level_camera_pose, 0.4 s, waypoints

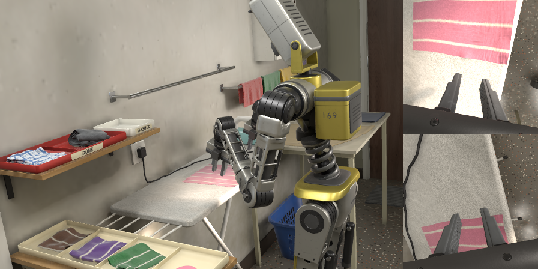R 172 557 1928, -18 92 36, 76 36 -54, 32. L 9 554 1675, -19 91 36, 76 37 -54, 30. Base. Camera 1513, -2 24 97, 99 10 0
R543639732482592536576536446032 L502638669481591536576537446030 B500500500

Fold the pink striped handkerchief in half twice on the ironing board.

R535637735489597520580521444035 L497636676489597521580521444033
